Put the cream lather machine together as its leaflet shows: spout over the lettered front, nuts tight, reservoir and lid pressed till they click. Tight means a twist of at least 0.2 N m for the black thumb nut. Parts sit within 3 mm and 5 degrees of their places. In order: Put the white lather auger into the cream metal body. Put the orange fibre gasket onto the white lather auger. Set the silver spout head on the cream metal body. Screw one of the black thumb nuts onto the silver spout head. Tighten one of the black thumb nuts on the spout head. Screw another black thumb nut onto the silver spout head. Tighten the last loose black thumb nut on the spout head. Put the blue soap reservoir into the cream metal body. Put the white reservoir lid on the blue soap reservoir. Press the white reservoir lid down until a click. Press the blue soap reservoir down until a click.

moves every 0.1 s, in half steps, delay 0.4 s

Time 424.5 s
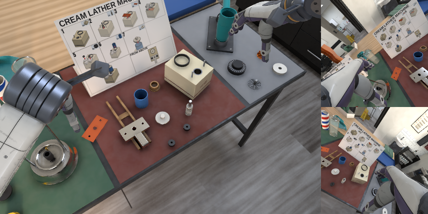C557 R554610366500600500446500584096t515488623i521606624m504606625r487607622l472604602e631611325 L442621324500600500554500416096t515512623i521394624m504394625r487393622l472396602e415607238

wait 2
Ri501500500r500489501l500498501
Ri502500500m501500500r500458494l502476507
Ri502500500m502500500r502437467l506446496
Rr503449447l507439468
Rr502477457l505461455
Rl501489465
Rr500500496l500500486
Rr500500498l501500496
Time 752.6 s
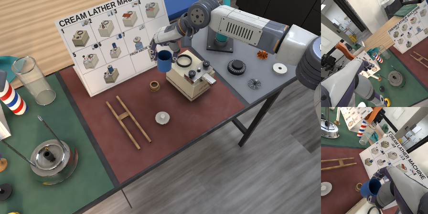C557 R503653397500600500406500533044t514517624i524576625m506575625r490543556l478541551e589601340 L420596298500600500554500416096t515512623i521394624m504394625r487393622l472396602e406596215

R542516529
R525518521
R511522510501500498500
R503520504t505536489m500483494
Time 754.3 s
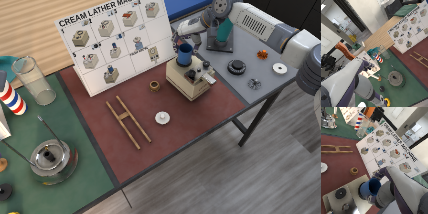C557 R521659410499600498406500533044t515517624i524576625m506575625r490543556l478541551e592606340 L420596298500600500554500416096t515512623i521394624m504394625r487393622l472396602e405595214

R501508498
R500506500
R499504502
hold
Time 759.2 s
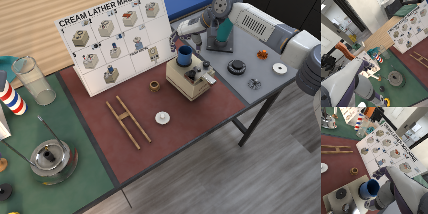C557 R520658410499600498406500533073t515502624i524590625m507591625r490541561l479539558e592607340 L420597298500600500554500416096t515512623i521394624m504394625r487393622l472396602e405595214

hold
hold
R493500486t500505500i500494500m500494500
R488496470503502499500t500511500i500488500m500488500
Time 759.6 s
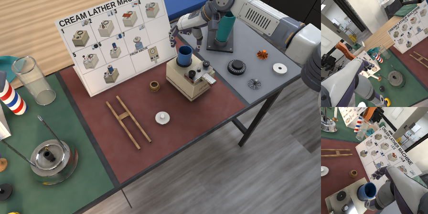C557 R520652409499600498406500533072t515503624i524590625m507591625r490540566l478539559e593603340 L420596298500600500554500416096t515512623i521394624m504394625r487393622l472396602e405595214

R479494452503504499500t500511500i500488500m500488500
R472496438501504498500t500511500i500489500m500489500
R471500435501504498500t500508500i500495500m500495500e528480493
R473508436t500502500i500496500m500496500
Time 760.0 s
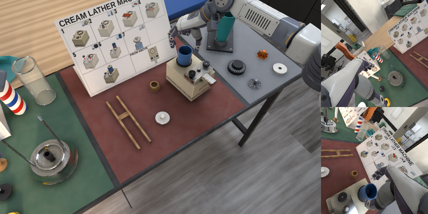C557 R519652407499600498406500533066t515506625i524587625m507587625r490540566l478539559e594602340 L420597298500600500554500416096t515512623i521394624m504394625r487393622l472396602e405595214

R475518437500502500500t500503500
R473528436500504500500t500503499i500497499m500497499
R474532439t500502500i500499500m500499500
R473534436500502500500
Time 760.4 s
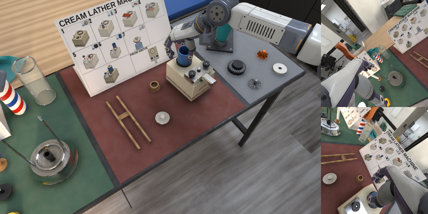C557 R513651394500600500407500536042t515518625i524575625m507575625r490540566l478539559e601599338 L420596298500600500554500416096t515512623i521394624m504394625r487393622l472396602e405595214

R475536437e500498500
R477538440500502500500i500501500
R481544447
R484554455
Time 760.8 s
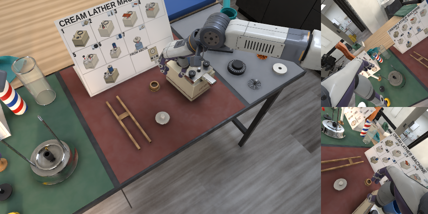C557 R508657380500600500408500538037t515521624i524572625m507573625r490540566l478539559e604599337 L420596298500600500554500416096t515512623i521394624m504394625r487393622l472396602e405595214

R484560464e485516504
R486564469
R489564477
R492566480
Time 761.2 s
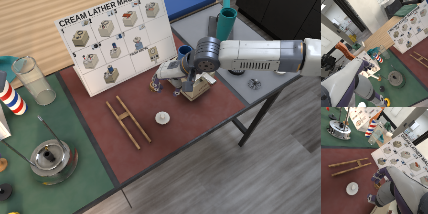C557 R503666368500600501408500540038t515520625i524573625m507573625r490540566l478539559e603599338 L420596298500600500554500416096t515512623i521394624m504394625r487393622l472396602e405595214

R494562488
R496552494
R498540499e488514501
R500528500
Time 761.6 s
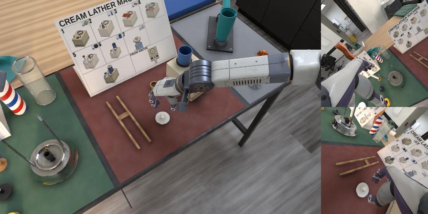C557 R500680362501600500408500539038t515520625i524574625m507573625r490540566l478539559e600604339 L420596298500600500554500416096t515512623i521394624m504394625r487393622l472396602e406595214

R500514500
hold
hold
Rt500506500i500495500m500495500
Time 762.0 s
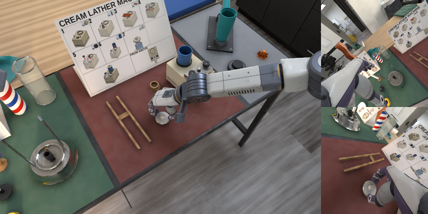C557 R500690361501600500408501539038t515520625i524574625m507573625r490540566l478539559e597609339 L420596298500600500554500416096t515512623i521394624m504394625r487393622l472396602e405595214

hold
Rt500506500i500495500m500495500
Rt500505500i500495500m500494500
Rt500505500i500495500m500495500
Rt500505500i500495500m500494500
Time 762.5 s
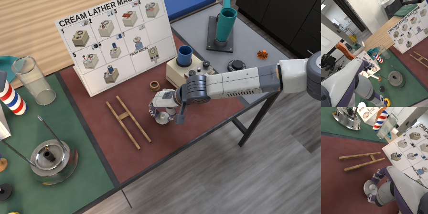C557 R500692361500600500408500539033t515523625i524571625m507570626r490540566l478539559e596610339 L420596298500600500554500416096t515512623i521394624m504394625r487393622l472396602e405595214

Rt500505500i500495500m500494500
Rt500505500i500495500m500494500
Rt500505500i500495500m500494500
Rt500500499i500495500m500500499
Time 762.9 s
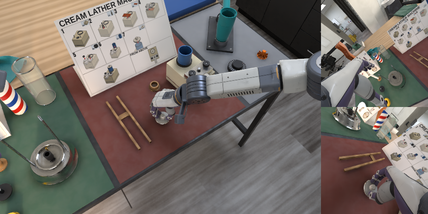C557 R500692361500600500408500539020t515529625i524565625m507564626r490540566l478539559e596610339 L420596298500600500554500416096t515512623i521394624m504394625r487393622l472396602e405595214

Rt500500499
Rt501511497i499497499m499494497r500500499
Rt502519495i498495498m499490497r500500497l500500497
Rl501500497
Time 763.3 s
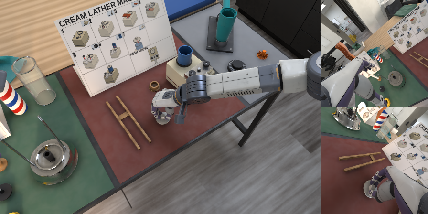C557 R500691361500600500408500539012t515532625i524559626m507559627r490540566l478539559e596610339 L420596298500600500554500416096t515512623i521394624m504394625r487393622l472396602e405595214

Rr500500497
R500498500t501516495i499493497r500500497l501501498
R500484500m500491496l501501498
R502466501r500500497l500500498
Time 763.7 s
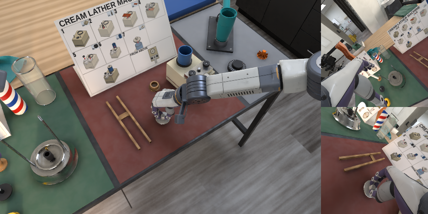C557 R500692361500600500408500539010t515534625i523558626m506559626r490540564l478540558e597610339 L420596298500600500554500416096t515512623i521394624m504394625r487393622l472396602e405595214

R503446504i499494498l500500498
R503430508r500501497l500500498
R506424516
R508426520t500515495r500501498l500501498e515466496
